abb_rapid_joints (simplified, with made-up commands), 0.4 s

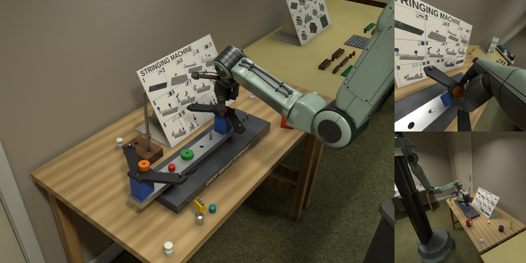R joints -26 9 93 -30 -78 54, 599 154 184, 2 0 -100, 89 -46 2, 21, tips 19 28 149, 20 84 150, 8 52 89, -14 48 79. Torso joints 819. Base. Camera -418 601 895, 76 -27 -59, -33 -94 1
MoveAbsJ [-25.9,8.9,93.1,-29.9,-78.4,53.6], v10, fine, tool0;
g_MoveTo 20.7;
Set_thumb [19.2,28.3,148.6];
Set_index [19.7,83.7,150.3];
Set_middle [7.7,52.5,89.4];
Set_ring [-13.6,48.1,79.3];
Set_torso [819.0];
Set_base [0.0,0.0,0.0];

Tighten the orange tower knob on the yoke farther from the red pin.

MoveAbsJ [-25.9,9.3,93.0,-29.5,-79.6,53.0], v10, fine, tool0;
g_MoveTo 16.4;
Set_thumb [20.3,29.7,148.7];
Set_index [20.3,77.2,150.5];
Set_middle [7.4,53.0,89.5];
Set_ring [-13.9,48.1,78.7];
